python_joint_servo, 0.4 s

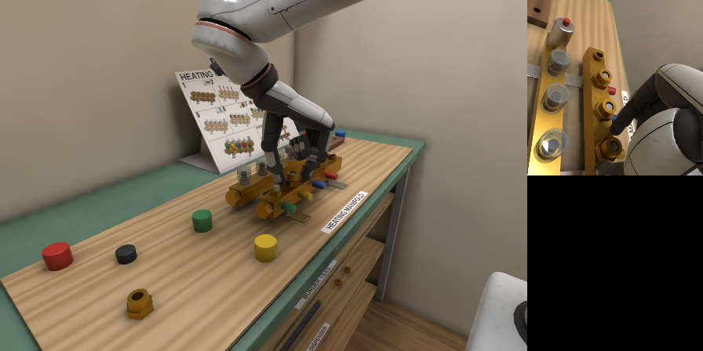R joints -21 17 92 -67 121 96, 534 65 85, 0 0 -100, -40 -92 0, 22, tips 20 37 177, 21 98 178, 9 62 99, -14 57 88, -30 56 80. Torso joints 325. Base. Camera 209 499 321, 63 -66 -41, -73 -68 -2
arm.servo_j([-0.368, 0.295, 1.605, -1.170, 2.110, 1.667])
arm.gripper.move(0.022)
arm.move_thumb(0.020, 0.037, 0.177)
arm.move_index(0.021, 0.098, 0.178)
arm.move_middle(0.009, 0.062, 0.099)
arm.move_ring(-0.014, 0.057, 0.088)
arm.move_little(-0.030, 0.056, 0.080)
torso.move(0.325)
base.move(0.000, 0.000, 0.000)

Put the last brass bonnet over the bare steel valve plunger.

arm.servo_j([-0.391, 0.274, 1.560, -1.233, 2.196, 1.577])
arm.move_thumb(0.022, 0.038, 0.176)
arm.move_index(0.021, 0.097, 0.178)
arm.move_middle(0.009, 0.062, 0.105)
arm.move_ring(-0.014, 0.057, 0.093)
arm.move_little(-0.030, 0.055, 0.084)
